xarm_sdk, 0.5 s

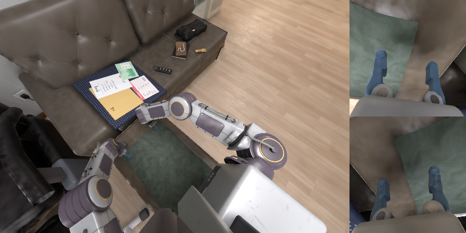R 460 -109 64, -1 0 -100, -100 0 1, 72. L 462 114 65, -1 0 -100, 100 -1 -1, 72. Base. Camera 198 -41 794, 24 -27 -93, -74 -68 0
right.set_servo_cartesian([459.8, -109.4, 64.2, 179.3, -0.2, -90.0])
right.set_gripper_position(848)
left.set_servo_cartesian([461.9, 114.1, 64.5, -179.2, -0.1, 89.6])
left.set_gripper_position(850)
base.move(0.0, 0.0, 0.0)

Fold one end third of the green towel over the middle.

right.set_servo_cartesian([459.7, -97.5, 15.4, 179.5, 0.0, -90.1])
left.set_servo_cartesian([462.9, 102.6, 14.6, -179.5, 0.0, 89.6])
base.move(-0.2, 0.0, 0.0)
